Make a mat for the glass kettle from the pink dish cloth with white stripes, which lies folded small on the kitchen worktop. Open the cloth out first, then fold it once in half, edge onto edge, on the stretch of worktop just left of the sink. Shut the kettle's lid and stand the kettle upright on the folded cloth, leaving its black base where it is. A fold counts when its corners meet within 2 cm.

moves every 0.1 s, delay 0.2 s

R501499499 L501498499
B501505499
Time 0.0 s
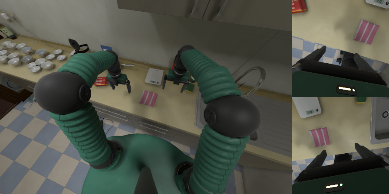C559 R545635346500600500597500475110e548552269 L457644351500600499597500476110e457545279

B503517496
B507532491
R492498501 B509544488
B510550487
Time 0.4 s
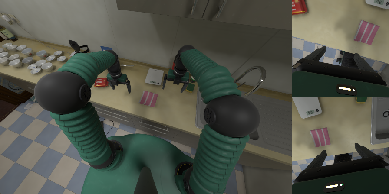C558 R544635347499600500597501475110e543552271 L456643352499600500597501476110e452545281

B511550487
L497499499 B510543489
B506531492
B503515496
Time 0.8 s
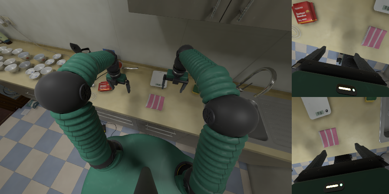C559 R546635346501600499597499475110e550552268 L458645351501600499597499476110e459545278

hold
L511495494
R507499497
hold
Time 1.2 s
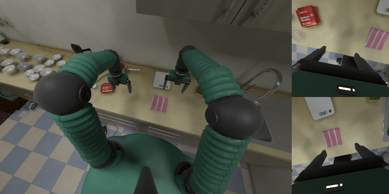C559 R548635345500600500597500475110e550552268 L460644350500600500597500476110e459544278

hold
hold
hold
hold
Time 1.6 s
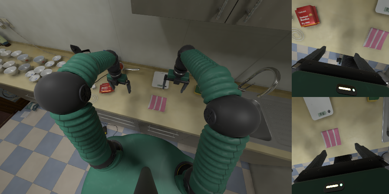C559 R545635346500600500597500475110e548552269 L457644351500600499597500476110e456545279

hold
hold
R501498499 L501497499
R500493499e500496502 L500493499e500495502
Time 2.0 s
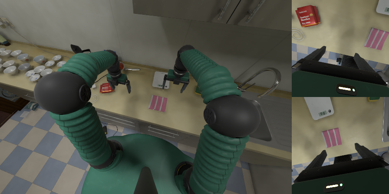C559 R545635346500600500597500475110e548552269 L457644351500600499597499476110e457545279

R500486498e500488501 L500486499e500488502
R500479498e500482501 L500479498e500481501
R500474498e500480501 L500474498e500479500
R501472498e500479501 L501472498e500479500
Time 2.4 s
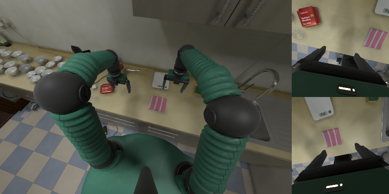C559 R545635346500600500597500475110e548552269 L457644351500600499597500476110e457545279

R501475499e500480501 L501475498e500479501
R501478499e500480502 L501478499e500480502
R500478499e500480502 L501478499e501480502
R500479499e500480502 L500479499e501480502
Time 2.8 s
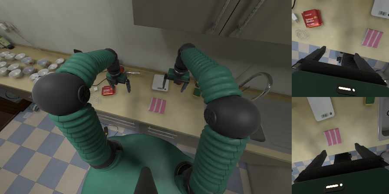C559 R545633346500600500597500475110e548552269 L457643351500600500597500476110e456544278

R501478499e500480502 L500478498e500480502
R501478498e500480502 L500478498e500480502
R500479498e500480502 L501479498e500480502
R500485498e500481502 L501484499e500481504
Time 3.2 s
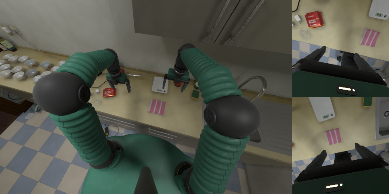C559 R545633346500600500597500475110e548552269 L457643351500600499597500476110e457544278

R501492499e500489503 Le500489504
L501497499
hold
hold
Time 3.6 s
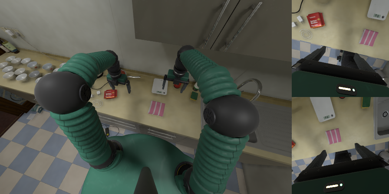C559 R545635346500600500597500475110e548552269 L457645351500600499597499476110e457545279

hold
R494519497500500500489 L503515499500500500489
R487541497500500500477 L507532500500500500477
R484551498 L508540502
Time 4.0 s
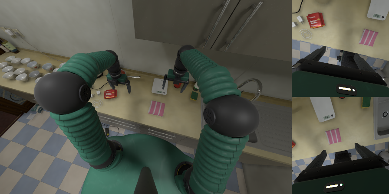C559 R544638346500600500597500475106e547553270 L458647351500600499597500476110e457545281

R484551499501500500484 L508540503501500500480
R484550498 L508540502
R484549496501500500489 L508539501501500500488
R485549496 L508539500
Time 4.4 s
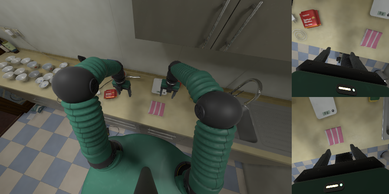C559 R537661346500600500597500475076e544557275 L461665352500600499597500476076e458550289

R485549497501500500489 L508539500501500500489
R485550498 L508539502
R485550498501499501488 L509539502501500500489
R485550497 L509539502
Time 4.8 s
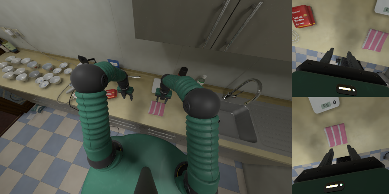C559 R531683345501600500597499475054e540566284 L464683353500600499597500476052e460557300

R485549497501500500489 L509538501501500500489
R484549498 L508538501
R485546498e494533518 L507536500
R491528498 L505522500
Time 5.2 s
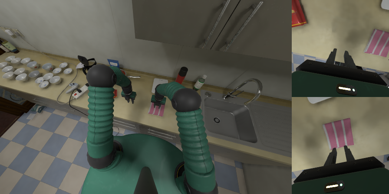C559 R524705344501600500597499476030e534578292 L467700354500600499597500476030e463567310

R497509499 L503506499
R500498499501500501500 L502498498
hold
hold
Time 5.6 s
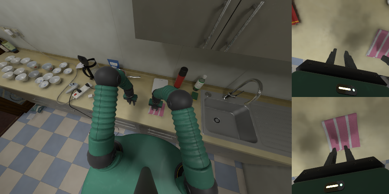C559 R521713344500600500597500476030e534584295 L469706354500600500597500476030e464571313

hold
hold
R501498499 L500498499
L500497498
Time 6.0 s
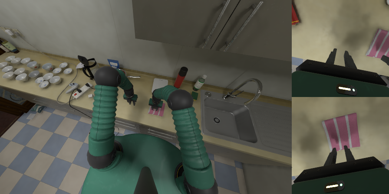C559 R521712344500600500597500476030e535583295 L469706355500600500597500476030e464571313

R501497498
hold
L501498499
hold
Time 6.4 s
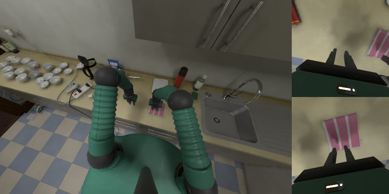C559 R521712344500600500597500476030e535583295 L468706355500600500597500476030e464571313

R498508499
R492523500500501500500e497522510
R490531501e499529512
R492528501e500526510
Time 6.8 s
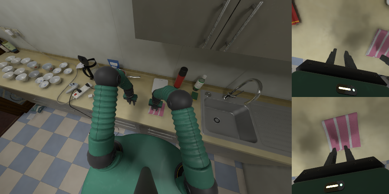C559 R520717344500600500597500475030e534587297 L469706355500600500597500476030e464571313

R496521500e500520507
R499514499e501514505
R500508498e502509503
Re502505502
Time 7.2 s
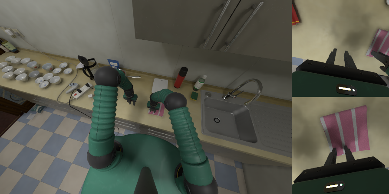C559 R518727344500600500597500475030e534596300 L469706354500600500597500476030e464571313

hold
hold
hold
hold
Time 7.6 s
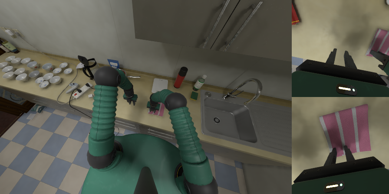C559 R517727345500600500597500475030e534596300 L469706355500600500597500476030e464571313

R500500498500501500490
R500500498500501500490
R501500498500500500490
R501500498500499500494
hold
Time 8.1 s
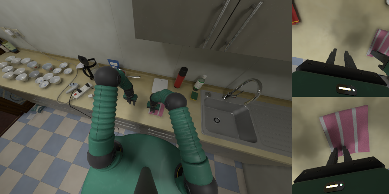C559 R517727345500600500597500474020e534596300 L469706355500600500597500476030e464571313

hold
R501500498500500500493
R501500498500500500493
R501500498500500500495
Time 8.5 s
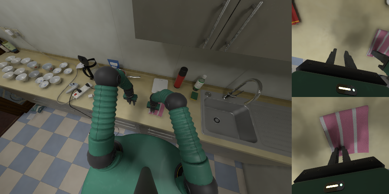C559 R517727345500600500597501475006e534596300 L469706355500600500597500476030e464571313

hold
hold
hold
R502499498
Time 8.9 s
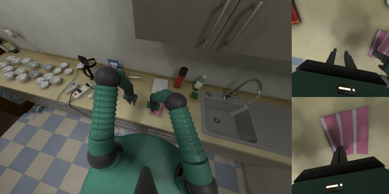C559 R517727345500600500597501475002e534596300 L469706355500600500597500476030e464571313

R504491499
R507483500
R509478501
R509479501
R505486500
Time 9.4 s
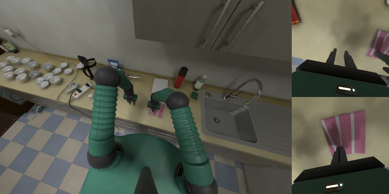C559 R520722345500600501597501475002e536591299 L469706355500600500597500476030e464571313

hold
R501498499
hold
R502497499500501500500 L501498499501501500500
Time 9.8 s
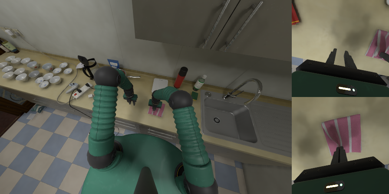C559 R521719346500600500597500475002e537589298 L469706355500600500597500476030e464571313

R505487499500507500500 L503494500505506498500
R509475500500513500500 L505489502509511495500
R511469500500515500500 L505486503511514494500
R512469500500516500500 L506486502512514494500
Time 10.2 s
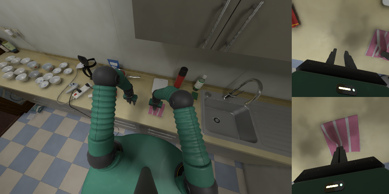C559 R522714346500600500594500465002e538585296 L469704355504600506595499468030e461568311

R512470501500516500500 L507486503512514494500
R511470502499516500500 L507485503511514494500
R511470501499516500500 L508485503511514494500
R510469500500516500500 L510484502511514494500
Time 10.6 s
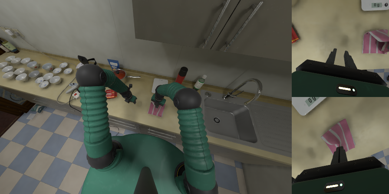C559 R527701347500600500583500445002e540577293 L472699357515597521586498449030e450563307

R510468499500516500500 L511483500510514493500
R510467499500517500500 L512482500509514491500
R509466498500518500500 L514481500508514489500
R508466498499518500500 L515480500507514489500
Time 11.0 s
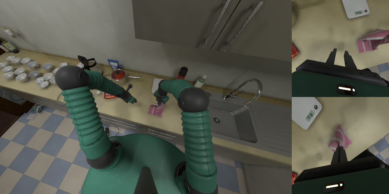C559 R531688348500600501567501426002e541569287 L476692358529591530573499432030e435563303

R508466498499518500500 L516480499507514489500
R508466498500518500500 L517479498507515489500
R508466498500518500500 L517478498508515488500
R508466498499518500500 L517478498508514488500
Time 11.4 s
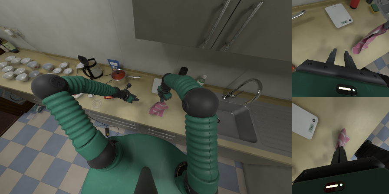C559 R535674347500600501545501411002e541562281 L483684358549582531557498418030e415569298

R508465498499518500500 L517479498507514489500
R507465498500518500500 L519480498506514489500
R506467498500518500500 L524478497505514488500
R505469498500517500500 L529476495504514486497
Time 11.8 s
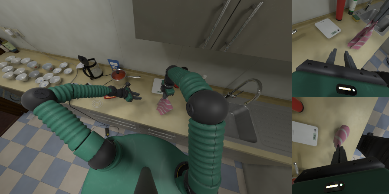C559 R538659347500600500520500402002e542557276 L490675358567569527538500408030e400583293

R504470498500517500500 L532475495503514486500
R503470498499517500500 L533476495502513486500
R502469498499517500500 L534476495502513487500
R503470499500517500500 L534476495502513487500
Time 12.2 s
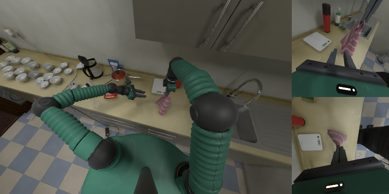C559 R539647347500600500495500400002e542554272 L503666357583554515519498402027e394601296

R503470498500517500500 L534475494502514486500
R502472498500516500500 L531477494502513487500
R501481498500510500500 L519485495501508492500
L507494497
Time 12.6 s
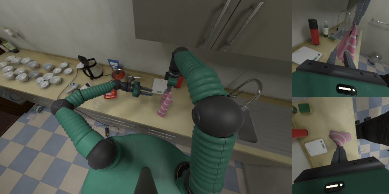C559 R539634347500600500470500405002e541553269 L516656355593537499499500400027e397616303

hold
R501499498
hold
hold
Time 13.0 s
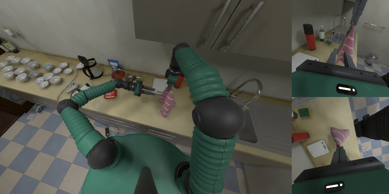C559 R539633347500600500468500405002e541552269 L518655354594534496496500400027e398618304

hold
R502499498 L502499498
hold
hold
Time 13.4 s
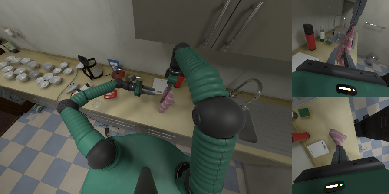C559 R539633347500600500468500405002e541552268 L518655354594534497496500400027e398618304

L501498498
hold
hold
hold
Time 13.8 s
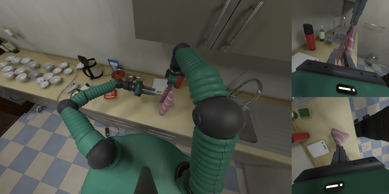C559 R540633347500600500468500405002e541552268 L518655354594534497496500400027e398618304

hold
hold
hold
hold
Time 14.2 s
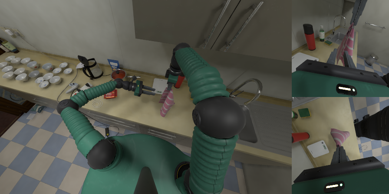C559 R540633347500600500468500405002e541552268 L518655354594534497496500400027e398618304

hold
hold
hold
hold
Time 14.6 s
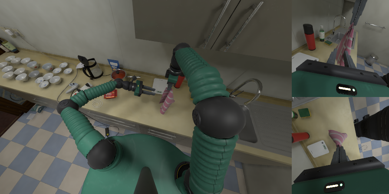C559 R540633347500600500468500405002e541552268 L518655354594534497496500400027e398618304

hold
hold
hold
hold
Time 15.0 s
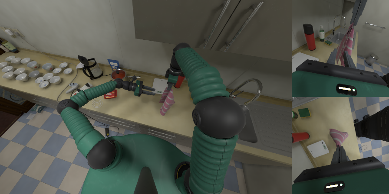C559 R540633347500600500468500405002e541552268 L518655354594534497496500400027e398618304

hold
hold
hold
hold
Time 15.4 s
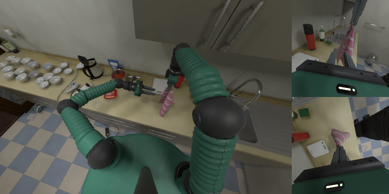C559 R540633347500600500468500405002e541552268 L518655354594534497496500400027e398618304

hold
hold
hold
hold
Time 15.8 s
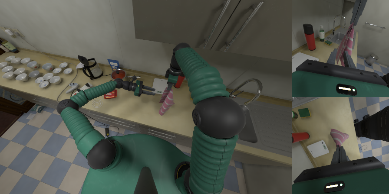C559 R540633347500600500468500405002e541552268 L518655354594534497496500400027e398618304

hold
hold
hold
hold
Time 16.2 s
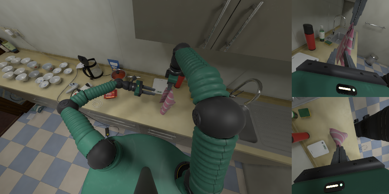C559 R540633347500600500468500405002e541552268 L518655354594534497496500400027e398618304

hold
hold
hold
hold
